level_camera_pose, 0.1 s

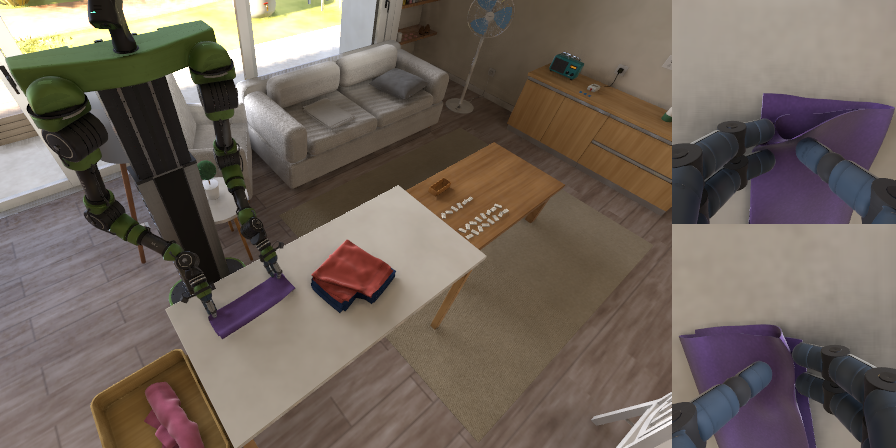R -427 1333 689, 20 94 -27, -55 34 76, 15, tips 0 -17 145, 12 15 146, -12 15 146. L -195 1335 879, 24 94 -24, 65 -34 -68, 14, tips 0 17 145, 12 -15 146, -12 -13 146. Base. Camera 2140, 4 75 66, 100 -5 0
R393833422520594473445534576015t500500500i500500500m500500500 L451834470524594476565466432014t500500500i500500500m500500500 B500500500

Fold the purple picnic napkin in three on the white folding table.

R393833422520594473445534576034t500492501i500510500m500509500 L451834470524594476565466432034t500510501i500490501m500488501
